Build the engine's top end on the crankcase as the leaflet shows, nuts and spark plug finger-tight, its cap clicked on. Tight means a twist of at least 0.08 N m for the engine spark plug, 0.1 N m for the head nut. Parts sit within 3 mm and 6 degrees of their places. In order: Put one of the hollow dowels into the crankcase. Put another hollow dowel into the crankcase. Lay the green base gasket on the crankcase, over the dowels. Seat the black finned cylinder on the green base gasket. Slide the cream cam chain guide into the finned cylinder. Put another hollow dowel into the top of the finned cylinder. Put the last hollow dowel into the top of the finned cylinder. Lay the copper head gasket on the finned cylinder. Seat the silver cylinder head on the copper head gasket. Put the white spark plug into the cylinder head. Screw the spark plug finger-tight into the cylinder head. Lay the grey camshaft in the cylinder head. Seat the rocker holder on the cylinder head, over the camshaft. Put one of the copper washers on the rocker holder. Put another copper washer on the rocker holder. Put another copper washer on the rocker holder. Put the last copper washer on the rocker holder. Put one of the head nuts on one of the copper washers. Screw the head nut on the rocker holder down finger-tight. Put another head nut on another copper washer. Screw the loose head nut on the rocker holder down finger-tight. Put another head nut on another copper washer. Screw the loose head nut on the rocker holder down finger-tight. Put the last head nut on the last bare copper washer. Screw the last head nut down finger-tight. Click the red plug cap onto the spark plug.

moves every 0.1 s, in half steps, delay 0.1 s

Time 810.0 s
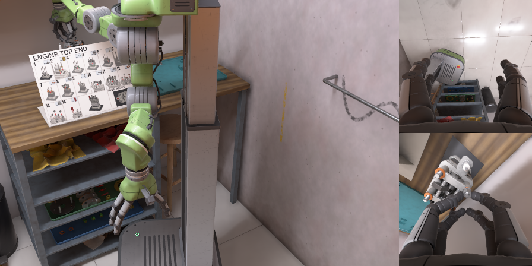C532 R348686744504599513404500528011t518491647i518517647m482508647r482493647e400644685 L464712474500600500412500452126t518574647i518426647m482426647r482574647e459663549

Rt500522487i500465481m500469480r500530480
Rt500528482i500458473m500463471r500537471
Ri500460474m500464473r500536472
Rm500464473r500536473
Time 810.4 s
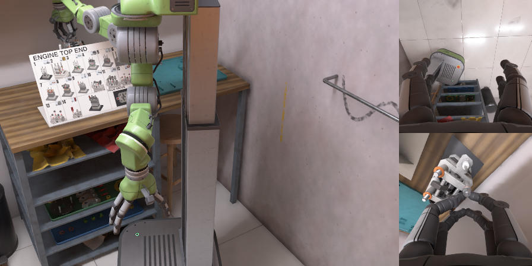C532 R348686746504599514404500528000t518501641i518507644m482504644r482497644e400644685 L464711474500600500412500453126t518574647i518426647m482426647r482574647e459663549

Rt501515490i500468478m500466475
Rt501515491
Ri500467477
hold
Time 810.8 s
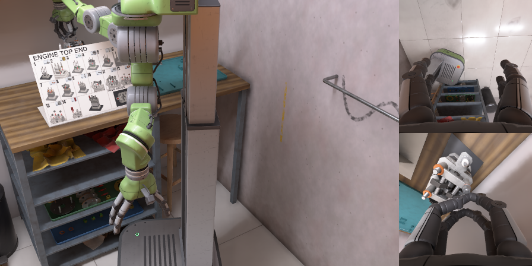C532 R348686746504599514404500528000t517504640i518508645m482504644r482496645e400644685 L464711474500600500412500452126t518574647i518426647m482426647r482574647e459663549

Ri500466476m500464474r500536473
Rt501515490i500465476
R501502486498502500500
R501502486498508500500m500463473r500537472
R503502486500514500500
R503502486500516500500i500465475
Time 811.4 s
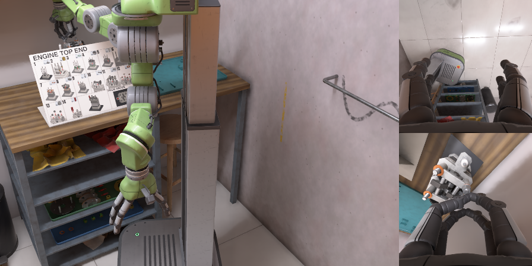C532 R348686746504599514405500532000t517504640i518508645m482505645r482496645e400643685 L464711474500600500412500452126t518574647i518426647m482426647r482574647e460663549

R503502486498514500500
R503502486498514500500
R503502486500516500500
R503502486500516500500
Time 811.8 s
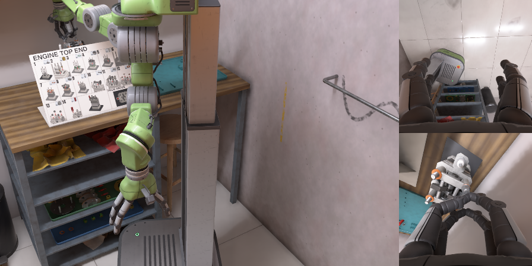C532 R349686745506599513410500543000t517504640i518508645m482505645r482496645e400642685 L464711474500600500412500452126t518574647i518426647m482426647r482574647e460663549

R501502488500510500500
hold
hold
R502498496500500500500
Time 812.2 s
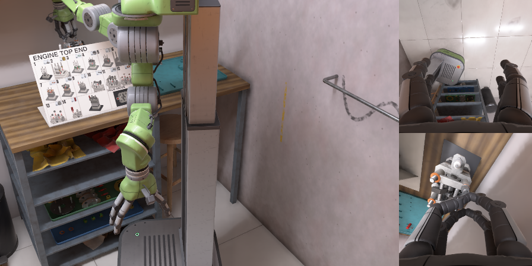C532 R349686745507599513414499550000t517504640i518508645m482505645r482496645e400642685 L464711474500600500412500452126t518574647i518426647m482426647r482574647e460663549

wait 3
R502498498500500500500
hold
hold
Ri500463473
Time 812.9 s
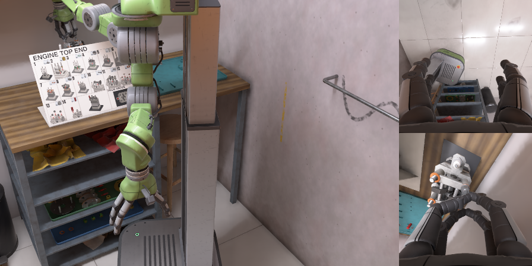C532 R349686745507599513414499551000t517505640i518510646m482505645r482496645e399642686 L464712474500600500412500452126t518574647i518426647m482426647r482574647e460663549

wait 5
Rt501511493i500466477m500467478r500533477
Rt501497501i500482490m500485491r500515491
Rt501482506i500501498m500506500r500493500
Rt501478507i500508500m500513501r500487501
hold
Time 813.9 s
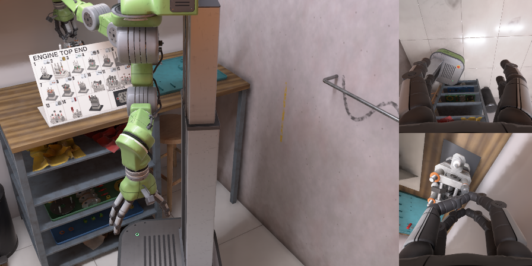C532 R349686745507599513414499551000t517498641i518510646m482507645r482493645e399641686 L464712474500600500412500452126t518574647i518426647m482426647r482574647e459663549

Rt501488503
Rt501496501m500504501r500493502
Rt500499500r500492502
Rt500501500r500492502
Rr500491503
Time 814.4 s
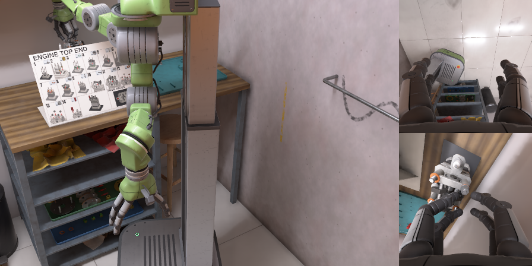C532 R349686745507599513414499551020t518482647i518518647m482518647r482487645e399641686 L464712474500600500412500452126t518574647i518426647m482426647r482574647e459663549

Rr500490503
Rr500489503
Rr500489503
Rr500488503
Rr500487503
Rr500486503
Rr500486504
R504494494r500485504
R501488486498498500500r500484504
R497486484498480500500
R497488490500454500500r500487502
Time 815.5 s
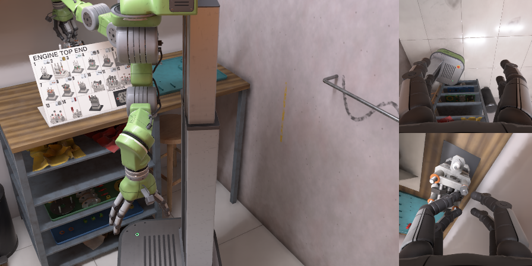C532 R348685744507599513413500550020t518482647i518518647m482518647r482481647e399641685 L464712474500600500412500452126t518574647i518426647m482426647r482574647e459663549

R492494496502436500500r500502499
R490498497502428500500r500509498
R492498501502428500500r500517497
R492498507502426500500r500522496
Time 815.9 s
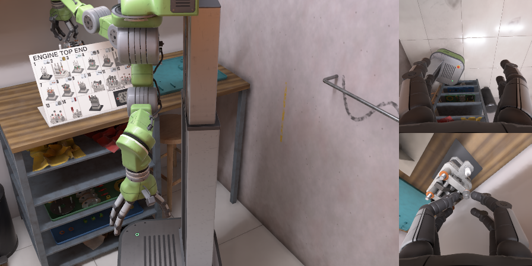C532 R346684741501599515401500511020t518482647i518518647m482518647r482465649e400644684 L464712473500600500412500452126t518574647i518426647m482426647r482574647e460663549

R492502501500428500500r500508498
R492498496502428502500r500501500
R493494490502428502500
R495496486502428500500e502520504 Le500498500
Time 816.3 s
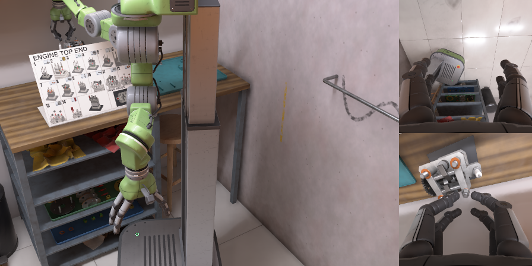C532 R344684743493599514409500459020t518482647i518518647m482518647r482484646e401648684 L464711475500600500412500452126t518574647i518426647m482426647r482574647e459663550

R497498490502446500500
R498498496500476500500
hold
hold
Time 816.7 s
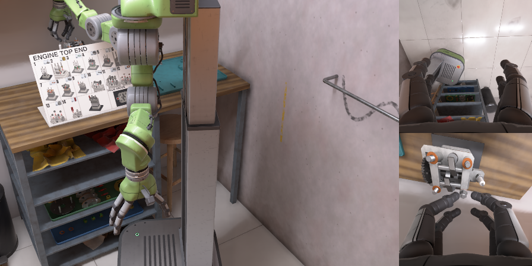C532 R342684741488599512430500429020t518482647i518518647m482518647r482482647e402651684 L464712474500600500412500452126t518574647i518426647m482426647r482574647e460662549

hold
hold
hold
hold
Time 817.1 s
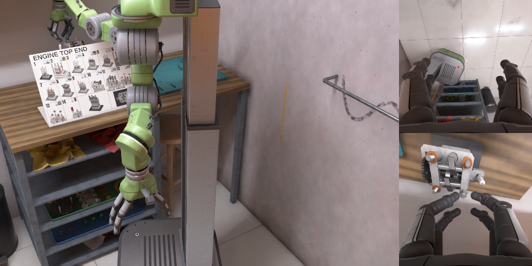C532 R342684741488599511430500429020t518482647i518518647m482518647r482482647e402651685 L464712474500600500412500452126t518574647i518426647m482426647r482574647e459662549

R504498500
hold
hold
hold
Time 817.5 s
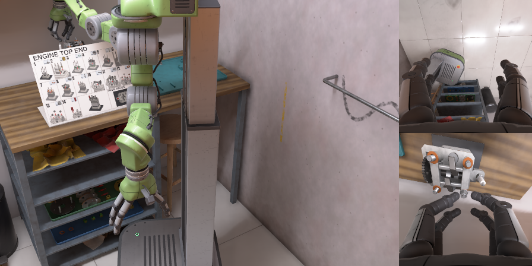C532 R342684741488599511430500429020t518482647i518518647m482518647r482482647e402651685 L464712474500600500412500452126t518574647i518426647m482426647r482574647e459662550

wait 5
R502502502502502502500
R502504504
R504506502
R504506500500502500500
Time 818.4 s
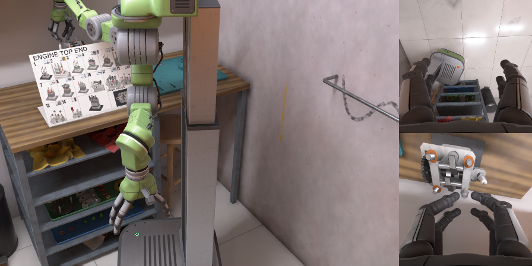C532 R342685742487598512429500430020t518482647i518518647m482518647r482482647e402651685 L464712474500600500412500452126t518574647i518426647m482426647r482574647e459662550

R502506500
R502504498
R502502498
hold
